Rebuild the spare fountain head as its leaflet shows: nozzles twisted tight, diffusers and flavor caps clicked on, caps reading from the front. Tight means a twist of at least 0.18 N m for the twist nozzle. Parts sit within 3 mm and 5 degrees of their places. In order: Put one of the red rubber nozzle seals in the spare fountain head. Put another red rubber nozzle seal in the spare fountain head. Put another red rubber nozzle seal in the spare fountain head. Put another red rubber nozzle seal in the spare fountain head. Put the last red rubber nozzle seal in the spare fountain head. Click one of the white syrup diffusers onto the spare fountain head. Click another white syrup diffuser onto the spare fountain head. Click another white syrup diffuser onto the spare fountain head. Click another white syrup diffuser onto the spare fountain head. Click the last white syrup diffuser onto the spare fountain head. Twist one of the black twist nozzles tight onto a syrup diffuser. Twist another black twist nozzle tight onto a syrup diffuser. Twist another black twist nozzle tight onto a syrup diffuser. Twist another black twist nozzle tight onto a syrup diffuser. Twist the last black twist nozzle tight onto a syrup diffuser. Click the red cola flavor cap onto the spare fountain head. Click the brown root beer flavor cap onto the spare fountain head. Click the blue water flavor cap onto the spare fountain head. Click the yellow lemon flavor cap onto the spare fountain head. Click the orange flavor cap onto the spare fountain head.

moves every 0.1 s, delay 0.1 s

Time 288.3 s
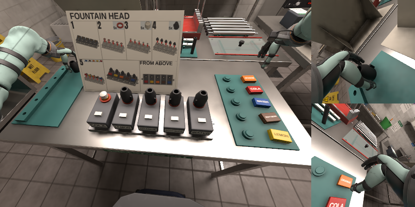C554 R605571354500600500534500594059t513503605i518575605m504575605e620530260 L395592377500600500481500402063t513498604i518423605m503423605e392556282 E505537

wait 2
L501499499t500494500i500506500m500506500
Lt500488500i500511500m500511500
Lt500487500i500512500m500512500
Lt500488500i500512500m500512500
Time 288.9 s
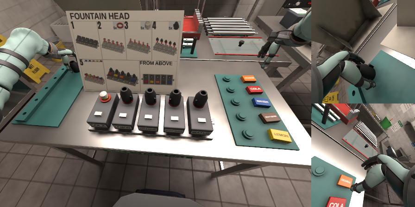C554 R605571354500600500534500594059t513503605i518575605m504575605e620530260 L395592377500600500481500402049t513491604i518430605m503430605e392556282 E505537

Lt500497500i500503500m500501500
Lt501484497i500511498m500505499
Lt499502500i500504500m500501500
L500497498t500489498i500509498m500505499
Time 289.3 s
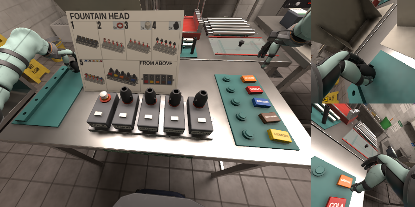C554 R605571354500600500534500594059t513503605i518575605m504575605e620530260 L395592377500600500481500402033t513483604i518438605m503436605e392556282 E505537

L500487498t502477493i499517496m500509498
L500475498t504464486i499523492m500512496
L501461498500499500500t504465486
L502452495t504464485i499525491m501514496
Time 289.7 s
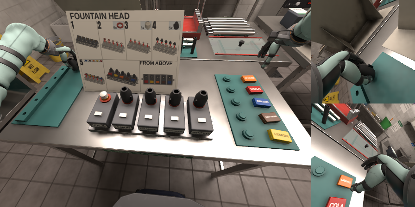C554 R605571354500600500534500594059t513503605i518575605m504575605e620530260 L395585377500600500481500402030t513482604i517440605m503438605e392552282 E505537

L507454484500498500500
L512461471500496500500t503468488i500522493m501513497
L515473460500494499500t502472491i501519495m501511497
L518484454500493499500t500479494i502514497m501508498
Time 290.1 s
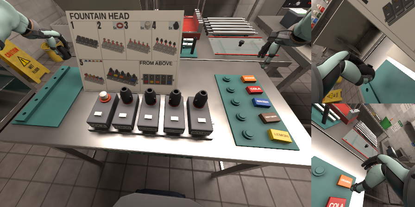C554 R605571354500600500534500594059t513503605i518575605m504575605e620530260 L399567369500600501486501401030t514482604i516440605m502439605e384545274 E505537

L520493451499493499500t500485497i501510498m501506499
L522497450499493499500t499489498i500507499m501504499
L524499451499493499500t499492499i500505499m501503499
L526500452498494499500t499494499i499503499
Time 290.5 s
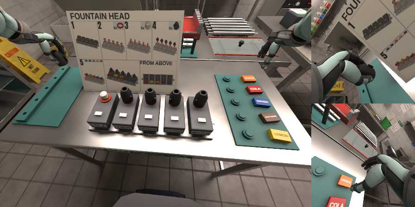C554 R605571354500600500534500594059t513503605i518575605m504575605e620530260 L408564348499600502498502400032t513483605i518440605m503438606e374537258 E505537

L529500455498494499500t500493499i500504499
L533499458499493499500t501487498i499506499m500504499
L538499462499493499500t502481495i499511497m500507498
L542499467499493499500t503473492i499516496m500509497
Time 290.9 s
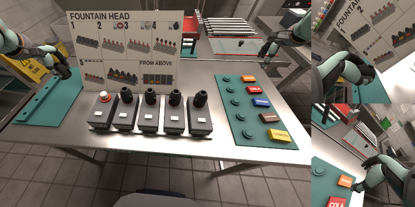C554 R605571354500600500534500594059t513503605i518575605m504575605e620530260 L421564330499600501508501400032t512484605i518440605m503438605e373530252 E505537

L546499476499493499500t503475492
L549500483499494499500t502476493m501510497
L548501489499495499500t502478493i500515496
L542502492499497500500t501480495i500514497m501509498
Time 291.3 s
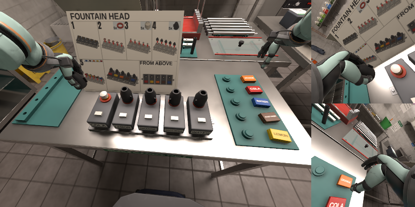C554 R605571354500600500534500594059t513503605i518575605m504575605e620530260 L441565321500600501518501402030t513482604i518440605m503438605e380535268 E505537

L529504494499499500500t501483496i499511497m500508498
L517505496t501485497i499509498m500507498
L507505497t501488497i499507498m500506498
L501504498t501490498i499505499m500505499
